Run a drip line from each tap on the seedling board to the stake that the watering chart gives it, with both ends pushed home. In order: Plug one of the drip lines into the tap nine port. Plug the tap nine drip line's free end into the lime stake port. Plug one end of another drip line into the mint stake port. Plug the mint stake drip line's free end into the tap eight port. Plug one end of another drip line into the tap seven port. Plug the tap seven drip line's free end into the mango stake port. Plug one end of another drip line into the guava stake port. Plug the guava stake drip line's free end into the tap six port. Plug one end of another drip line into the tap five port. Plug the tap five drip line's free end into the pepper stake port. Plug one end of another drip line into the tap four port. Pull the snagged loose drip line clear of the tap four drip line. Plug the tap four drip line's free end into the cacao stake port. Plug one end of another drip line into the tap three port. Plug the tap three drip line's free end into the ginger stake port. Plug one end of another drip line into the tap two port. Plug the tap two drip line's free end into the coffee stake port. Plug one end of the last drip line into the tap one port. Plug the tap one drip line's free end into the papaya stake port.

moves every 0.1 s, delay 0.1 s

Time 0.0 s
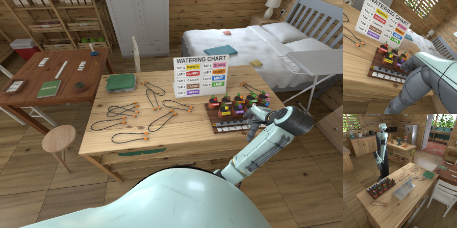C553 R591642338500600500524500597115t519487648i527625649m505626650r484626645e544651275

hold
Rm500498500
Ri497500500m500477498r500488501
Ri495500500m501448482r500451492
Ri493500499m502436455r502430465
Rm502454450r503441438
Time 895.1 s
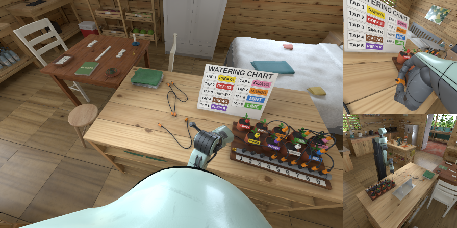C553 R556661332505598521586486549000t520541629i528567630m508554576r487552567e501667244

R515477506501488491500
R515478506501488490500
R514478506501489490500
R514478506501489489500
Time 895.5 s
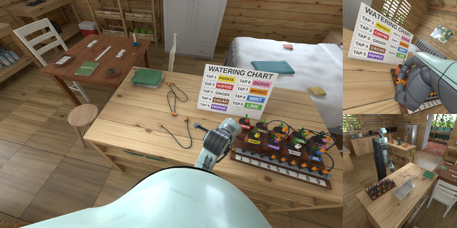C553 R563651336514596524573474564000t520541629i527567630m508554576r487552567e504667249

R514479505501489489500
R514480504501490489500
R513480504500491488500
R513480504500491488500
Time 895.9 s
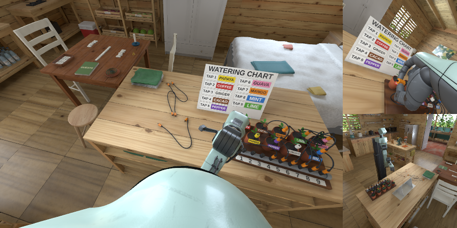C553 R570641338525593528556462574000t520541629i527567630m508554576r487552567e508666254

R513481503500491488500
R514482503500491487500
R514482503500492487500
R515483501499493487500
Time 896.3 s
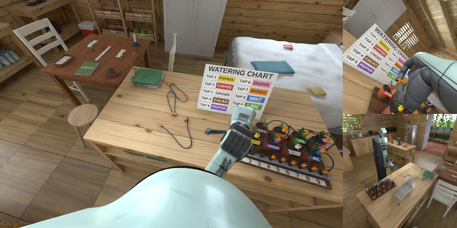C553 R576632340538587532536454581000t520541629i527567630m508554576r487552567e513666257

R516483500499493487500
R517483500499493487500
R518483500499493486500
R519483500499494486500
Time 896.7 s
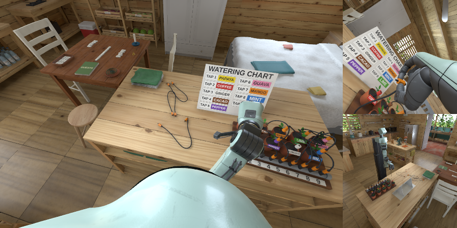C553 R584624341551578535517450585000t520541629i527567630m508554576r487552567e518664259

R518483500499494486500
R518483500499494486500
R518483499499495486500
R519484499498495485500
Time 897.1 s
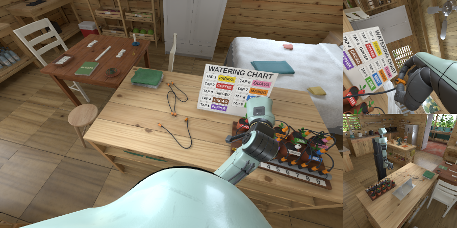C553 R592615341563567540498450587000t520541629i527567630m508554576r487552567e523663261

R520484500498495485500
R521486500498496486500
R522488500498496486500
R525492501498495486500
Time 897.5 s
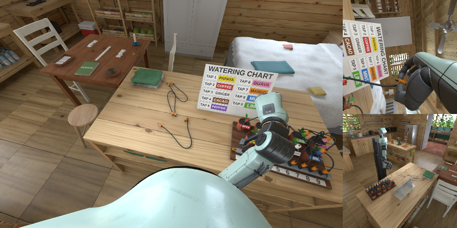C553 R601608341574552543481456588000t520541629i527567630m508554576r487552567e529661262

R529496502497494486500
R531503505496494486500
R532508508496494487500
R530515509497493488500
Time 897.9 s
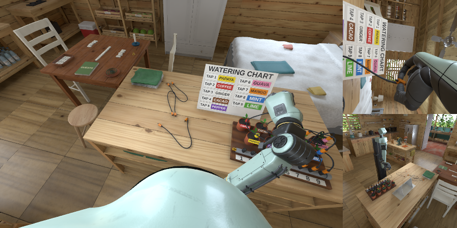C553 R614606342580538547465466587000t520541629i527567630m508554576r487552567e536659262

R527521510497493488500
R523527511497493490500
R517529512497493491500
R512527511498494493500
